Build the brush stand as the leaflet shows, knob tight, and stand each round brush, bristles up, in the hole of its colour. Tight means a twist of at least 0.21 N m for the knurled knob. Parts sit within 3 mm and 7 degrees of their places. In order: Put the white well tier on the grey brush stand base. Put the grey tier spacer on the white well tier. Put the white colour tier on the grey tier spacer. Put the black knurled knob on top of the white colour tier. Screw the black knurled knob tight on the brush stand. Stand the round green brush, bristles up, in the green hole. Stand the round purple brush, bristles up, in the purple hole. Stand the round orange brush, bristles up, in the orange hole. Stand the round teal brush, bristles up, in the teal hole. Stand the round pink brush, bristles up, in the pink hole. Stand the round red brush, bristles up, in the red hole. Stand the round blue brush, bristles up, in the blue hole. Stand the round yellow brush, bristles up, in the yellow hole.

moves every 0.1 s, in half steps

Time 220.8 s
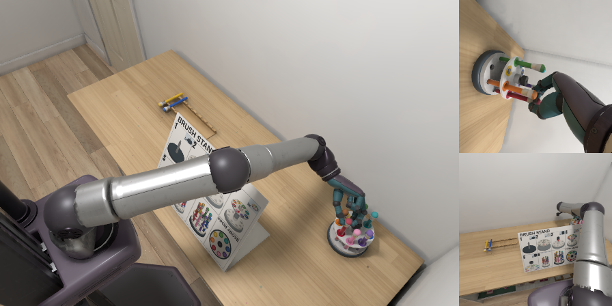C551 R591710358494555417600501493011t515533624i523558625m506560625r490543556l478542551e503638353

R497514500
R497514500
R497510497
R498506499
Rt502516494i499493497m499491495
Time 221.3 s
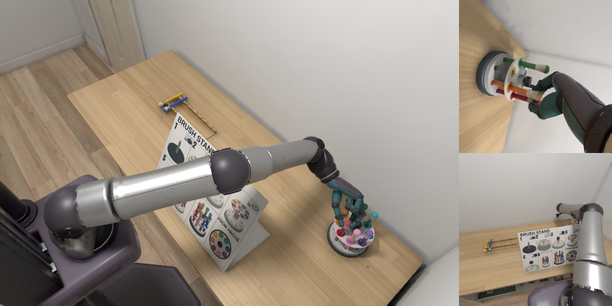C551 R591712358494555417600501493011t514533624i523558625m506560625r490543556l478542551e504640353

R498500499
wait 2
Rt502513496i499495498m500494497
Rt501504499i500498500m500498499
Rt500499500i500501500m500501500
R498496499t500497500i500503500m500503500
R498488499t500497500i500504500m500503500
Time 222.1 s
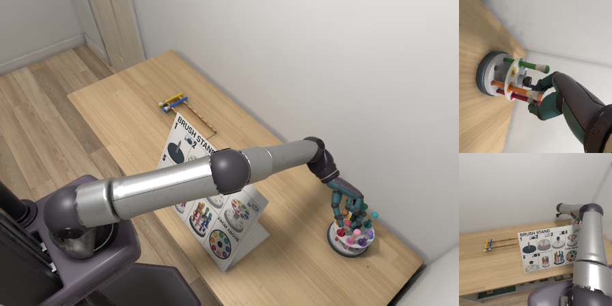C551 R591712359494555417600501493015t514531624i524560625m506561625r490543556l478542551e504640353

R496478499
R494460501i500503500r500499502l500499502
R491446505502500501500m500501500r501497504l500499503
R479442516506500502500t501500500i500502500r500498506l501498506
R461446532512502504500r500499503
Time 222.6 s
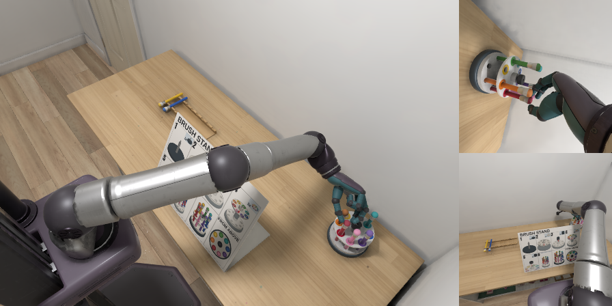C551 R590706359494556417600501494020t514529624i524564625m506564625r490540560l478540554e503635352

R436464554519504508500r500500502l500500503
R417484574525506510500m500501500r500500502l500500502e488460493
R397502592528508513500
R385516603531510512500r500500502
R379520608532514511500r500500502l501500501
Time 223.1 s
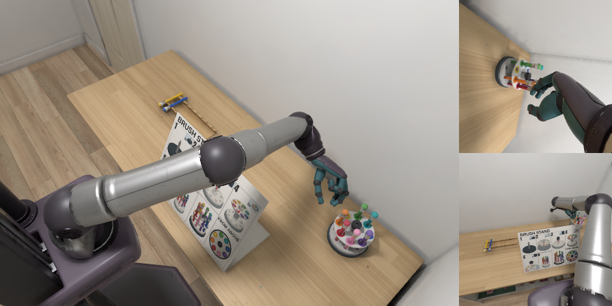C551 R575703374488568427599508491021t515529624i524565625m506565625r490540564l478539558e500626351

R376522611532516508500r500500502
R374522611531518507500
R372522613529520506500r500500501
R374520611529522503500
R374520611529522503500
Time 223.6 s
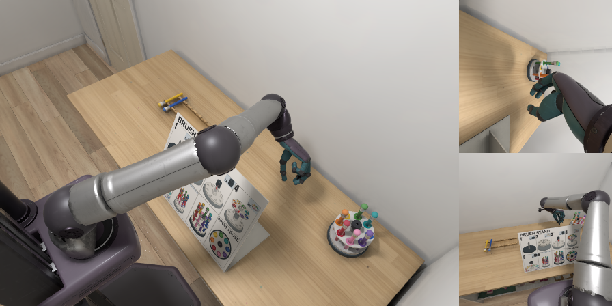C551 R551708396478580445597514482021t515529624i524565625m506565625r490540566l479539559e498623356

R374520611528524500500e493508541
R372520610527524499500e492510542
R372518610527526496500
R372518610528526494500
R372518610526526493500
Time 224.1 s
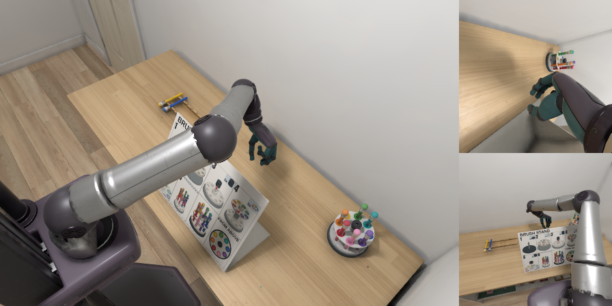C551 R527712419472589464594517470021t515529624i524565625m506565625r490540566l479539559e496624364

R370518609526526493500
R370518609528528491500
R370518609528528491500
R370518609529530490500
R370518609530530488500
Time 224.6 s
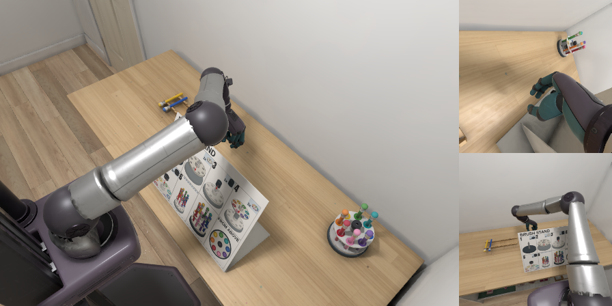C551 R503717441474595486588518456021t515529624i524565625m506565625r490540566l479539559e491626377

R370518609531530487500
R370518609530530486500e452526582
R370518609530532486500
R369518607533532485500
R369520607534534484500
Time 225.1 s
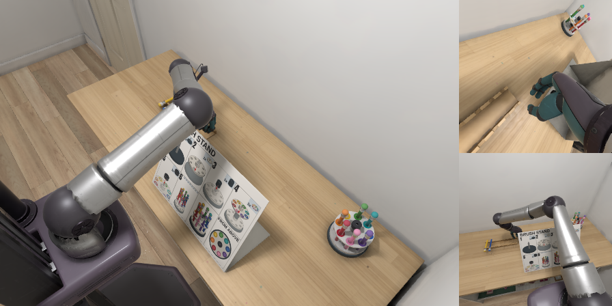C551 R479720464483598509579519442021t515529624i524565625m506565625r490540566l479539559e482631393

R367520606535534482500
R369522607539534480500
R369524605540534479500
R371526604543534478500
R374528601542532480500
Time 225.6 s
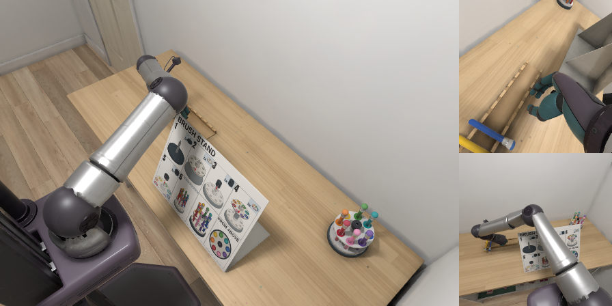C551 R455725487501594535568525431021t515529624i524565625m506565625r490540566l479539559e464637410

R388530590539530480500
R405530575534524484500
R433528554526518487500
R458522536518512491500
R480514518
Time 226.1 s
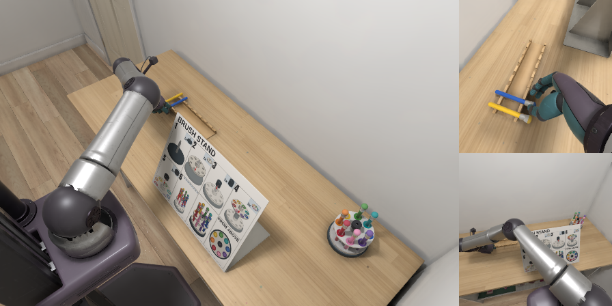C551 R438731502517584552560533427021t515529624i524565625m506565625r490540566l479539559e445646421

R491506508
hold
hold
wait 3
R501496496
hold
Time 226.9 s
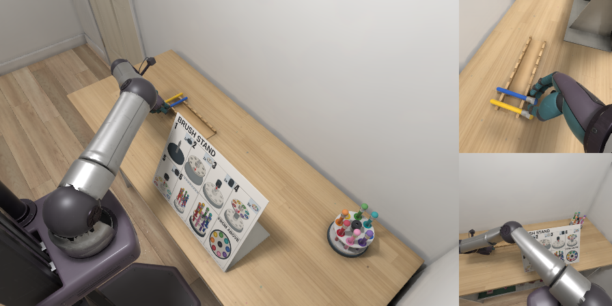C551 R437732503519583553559534427021t515529624i524565625m506565625r490540566l479539559e443647422

hold
R501498496
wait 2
R503504497
R504512498503498500500
R507524501
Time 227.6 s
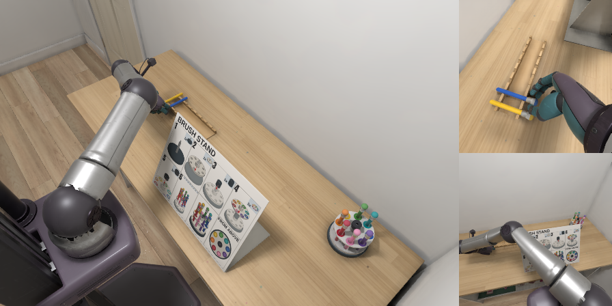C551 R438733503519582554559534427021t515529624i524565625m506565625r490540566l479539559e443647421

R509532502
R507532503
R506526502
R503516500
hold
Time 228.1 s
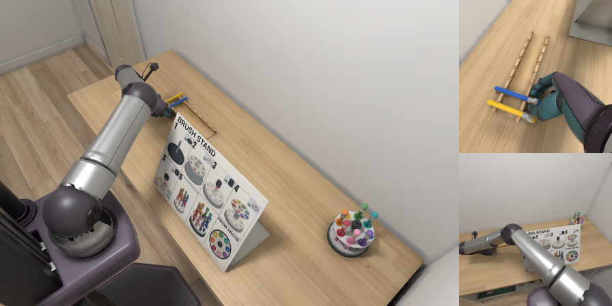C551 R439738504519582554560534428021t515529624i524565625m506565625r490540566l479539559e443651422

hold
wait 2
Rt500504500i500495500m500496500
hold
Rt500504500i500495500m500496500
Rt500499500i500495500m500496500
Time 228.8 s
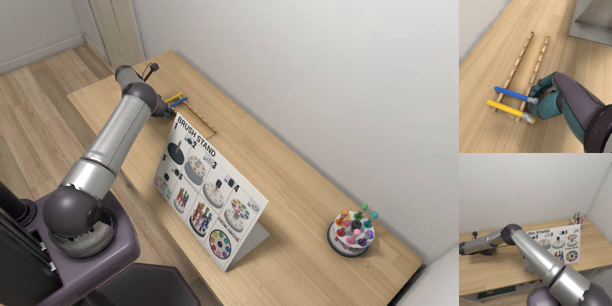C551 R439738504519582554560534428014t515532624i524560625m506562625r490540566l479539559e443651422

Ri500495500m500501500
Rt500506498i499498499m500499499
Rt501514496i499497498m500496498r500500497l500500498
Rt501512497i499498498m500496498
R500496497i499495498r500500497l501500497
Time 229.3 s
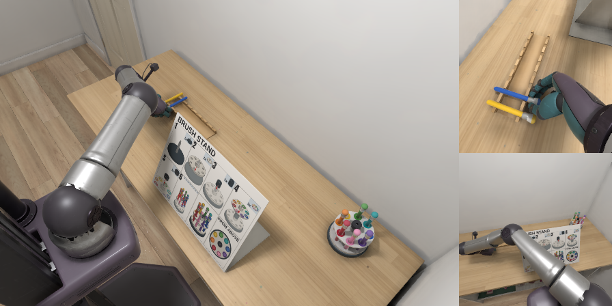C551 R439738504519582554560534428012t515533624i524559625m506561625r490540564l479540558e443651422

R500492497t501510497m500495498r500500497
R501480496r500500497l501500498
R504464495r500500497l500500498
R513444490r500500497l500500498
R527428483500498497500
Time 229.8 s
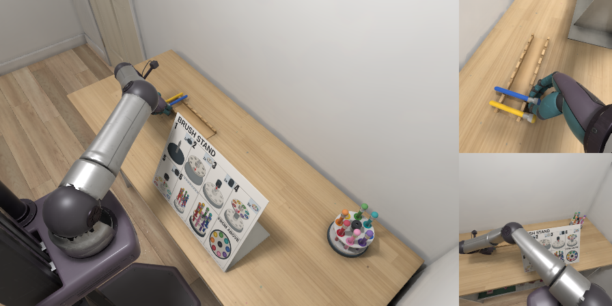C551 R440734504519582554560534428012t515533624i524559625m507561624r490540559l479540554e444648421

R551420469501496493500r500501498l500501498
R575416455500492490500
R599420441497490487500
R615426428496488486500r499501499l500501499
R625432419493488484500t501511497i499494498
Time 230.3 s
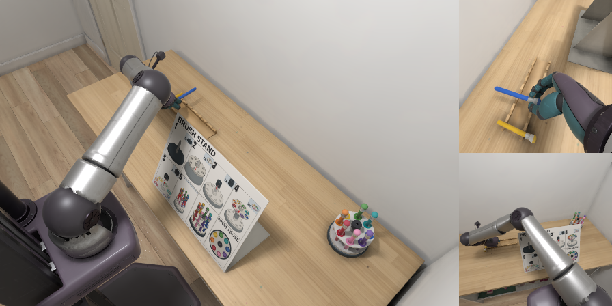C551 R454719496521581555565530431012t515533624i524559625m507561624r490541557l479541552e457634414

R629438411488488483500r500501499l500501499e582428425
R628444406484486485500t501513496i499493498m499494498r500501499
R629448401479486485500t502514496m499493498
R627452397476486485500t502515495i498492497m499493497r500501499
R626458396473486486500
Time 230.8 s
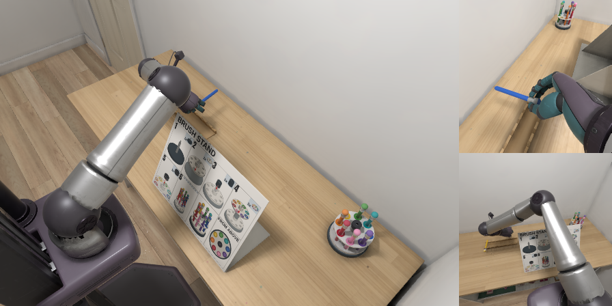C551 R478709478524584548574516435011t515534624i524559625m506561625r490542556l478542551e471620398

R625462393470484486500m500493497
R624466392466484488500
R624468389465484489500
R622470388461486491500
R623474386459486493500e528468425
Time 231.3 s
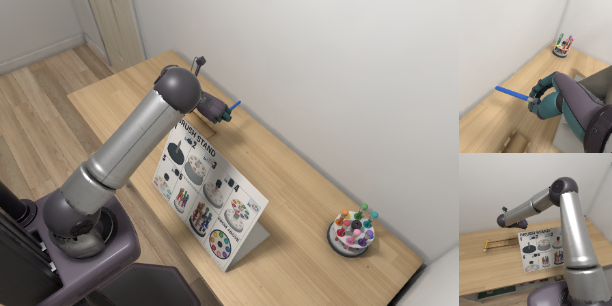C551 R502703457526591532581497442011t516534624i523559625m506560624r490543556l478542551e478609382

R623476386458486494500e527474429
R622480385455484495500
R622482385454484496500
R621484387453484498500
R621486387453484501500
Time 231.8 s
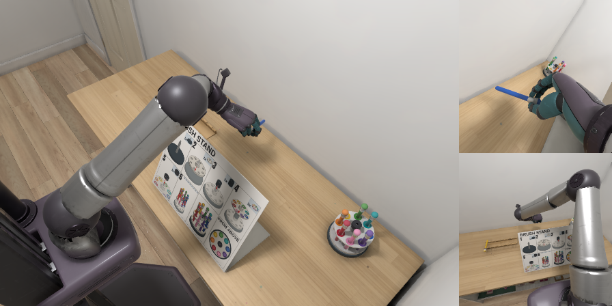C551 R526699435527596507587479454011t516534624i523559625m506560624r490543556l478542551e482605369

R621486387452484502500
R622486385451486504500
R622488385451486504500t500515495e521506458
R621490387449484505500
R622492388450484508500
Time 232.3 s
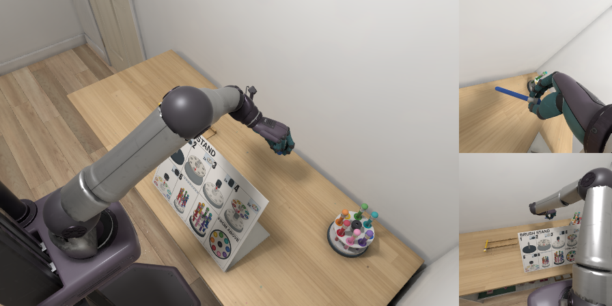C551 R549697412525594478591470472011t515534624i523559625m506560625r490543556l478542551e486604361

R622492388449484512500
R625492388449486512500
R624494389449486515500
R624494389451484516500
R625494390451484519500
